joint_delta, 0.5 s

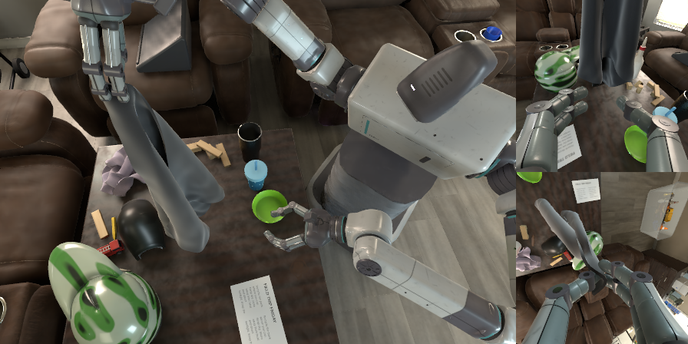R joints 0 140 74 62 119 -102 -18, 702 -370 768, 46 17 -87, 60 66 45, 0, tips 0 -7 146, 12 3 147, -12 5 147. L joints 107 33 -76 114 -118 38 -66, 598 -146 357, 39 -82 -42, -90 -43 1, 40, tips 0 29 146, 12 -28 147, -12 -28 147. Torso joints 21. Camera 810 -32 1060, -38 -30 -87, -62 79 0

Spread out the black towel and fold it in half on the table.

R500503500494500498496500t500531479i500475485m500475485 L499501501502495498501501t500500500i500500500m500500500
